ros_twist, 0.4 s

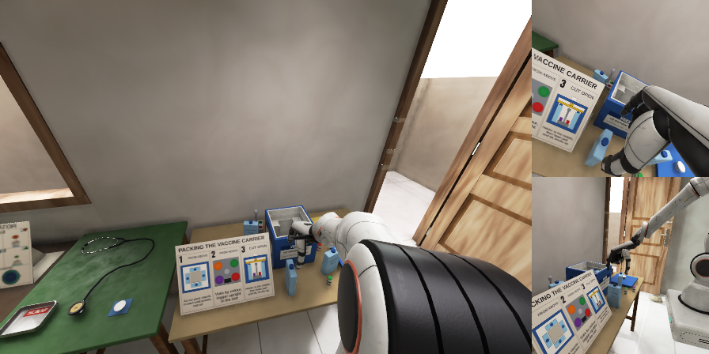R 489 -142 263, 3 14 -99, 98 -18 1, 70, tips 21 3 177, 21 129 178, 9 62 105, -14 58 94, -30 55 84. Base. Camera 27 129 900, 84 -26 -47, -30 -96 0

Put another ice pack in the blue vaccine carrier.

twist: {linear: {x: -0.004, y: 0.002, z: -0.139}, angular: {x: 0.22, y: -0.06, z: -0.03}}
gripper: {position: 0.070}
thumb: {thumb_x: 0.000, thumb_y: 0.000, thumb_z: 0.000}
index: {index_x: 0.000, index_y: 0.000, index_z: 0.000}
middle: {middle_x: 0.000, middle_y: 0.000, middle_z: 0.000}
ring: {ring_x: 0.000, ring_y: 0.000, ring_z: 0.000}
little: {little_x: 0.000, little_y: 0.000, little_z: 0.000}
cmd_vel: {linear: {x: 0.000, y: 0.000}, angular: {z: 0.000}}
